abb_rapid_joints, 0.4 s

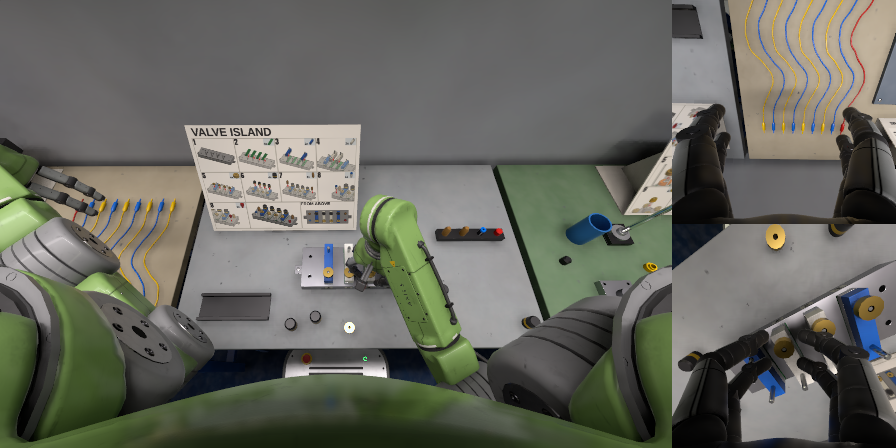R joints -26 -48 69 96 113 157 75, 311 -83 91, 0 0 -100, 45 89 0, 31, tips 19 -24 146, 18 23 146, -18 23 146, -18 -23 147. L joints 50 16 85 15 68 -157 -72, 401 576 252, 0 0 -100, 0 100 0, 126, tips 18 74 147, 18 -74 147, -18 -74 147, -18 74 147. Torso joints 762. Base. Head 0 62. Camera 96 2 739, 47 0 -88, 0 -100 0
T_ROB_R: MoveAbsJ [-26.0,-48.5,68.6,95.9,112.7,156.7,75.1], vmax, fine, tool0;
T_ROB_R: g_MoveTo 31.1;
T_ROB_R: Set_thumb [18.7,-23.8,146.4];
T_ROB_R: Set_index [18.4,23.4,146.3];
T_ROB_R: Set_middle [-18.4,22.9,146.0];
T_ROB_R: Set_ring [-18.4,-23.2,146.6];
T_ROB_L: MoveAbsJ [49.6,16.0,84.7,15.5,67.7,-156.8,-72.0], vmax, fine, tool0;
T_ROB_L: g_MoveTo 126.1;
T_ROB_L: Set_thumb [18.4,74.0,146.6];
T_ROB_L: Set_index [18.4,-74.1,146.5];
T_ROB_L: Set_middle [-18.4,-74.1,146.5];
T_ROB_L: Set_ring [-18.4,74.1,146.5];
Set_torso [761.5];
Set_base [0.0,0.0,0.0];
Set_head [0.0,62.0];

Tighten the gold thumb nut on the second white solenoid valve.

T_ROB_R: MoveAbsJ [-25.8,-51.2,76.7,89.6,114.5,154.6,56.3], vmax, fine, tool0;
T_ROB_R: g_MoveTo 33.5;
T_ROB_R: Set_thumb [18.8,-24.5,146.4];
T_ROB_R: Set_index [18.4,25.0,146.9];
T_ROB_R: Set_middle [-18.4,24.7,146.2];
T_ROB_R: Set_ring [-18.4,-25.8,146.9];
Set_head [0.0,61.9];
